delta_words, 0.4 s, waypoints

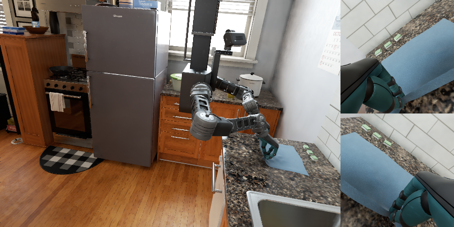R 575 634 983, -1 100 0, 98 1 -20, 0, tips 16 41 124, 22 52 126, 2 48 124, -12 47 122. L 622 635 1187, 0 100 1, -98 0 20, 0, tips 15 -41 125, 22 -52 126, 3 -54 126, -12 -47 122. Base. Camera 1597, 3 40 92, 100 -7 0

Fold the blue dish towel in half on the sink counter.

R right 59 up 27 near 13 tipright 1t506540476i496472485m503491494r500500500 L right 65 up 28 near 12 tipaway 0 open 1t506458475i496526486m502515492r500500500 B500500500
